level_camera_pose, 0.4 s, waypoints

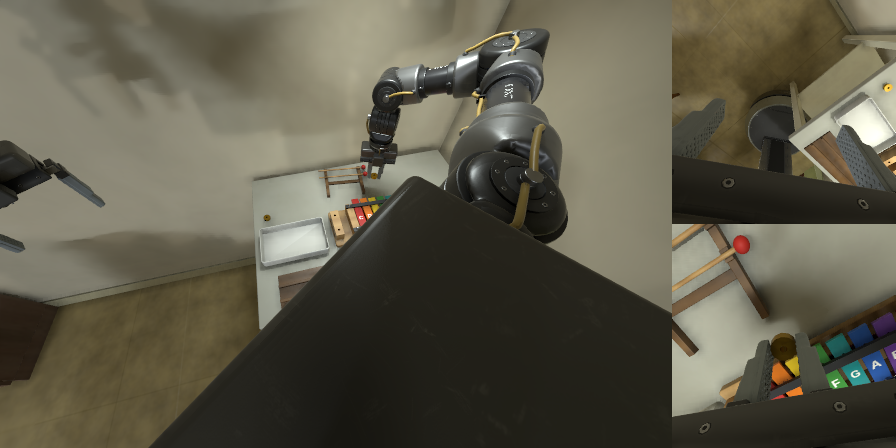R 136 573 574, 1 100 0, 99 -1 -13, 24. L -473 316 209, 0 100 0, 66 0 75, 110. Base. Head -49 57. Camera 689, 0 84 54, 100 0 0
R534643394501600500599499487024 L382579302500600500566500575110 B500500500 E500500

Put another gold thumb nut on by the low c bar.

R528644387500600500594500535018 E501500
